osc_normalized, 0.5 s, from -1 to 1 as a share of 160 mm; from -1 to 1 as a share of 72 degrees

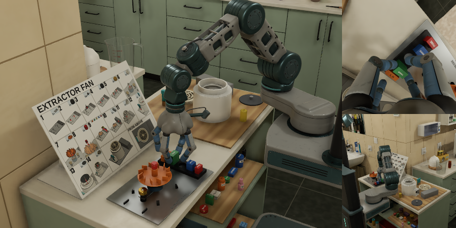R 403 320 46, 1 2 -100, 7 100 2, 29, tips 0 -19 156, 33 0 158, 0 29 162, -62 0 157. Base. Camera -175 1287 797, 46 -75 -47, -86 -51 -1

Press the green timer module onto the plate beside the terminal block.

[0.000, 0.000, 0.010, 0.000, 0.000, 0.000, 0.51, 0.000, -0.066, -0.005, 0.000, 0.000, 0.000, 0.000, 0.087, 0.011, 0.000, 0.000, 0.000, 0.000, 0.000, 0.000]
